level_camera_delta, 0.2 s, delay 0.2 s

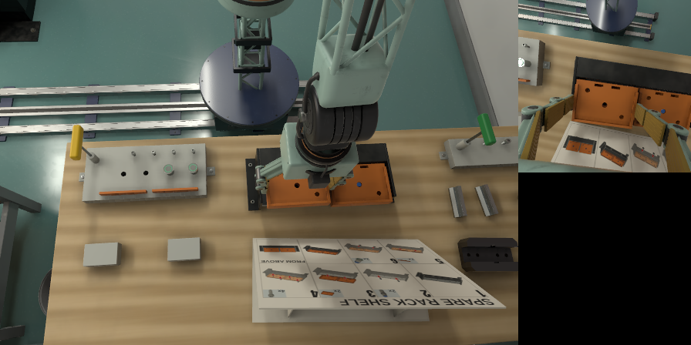R 135 765 234, 0 100 0, 100 0 8, 145. Base. Camera 871, 6 94 32, 100 -6 0

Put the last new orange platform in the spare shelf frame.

R500508500500500500485 B500500500
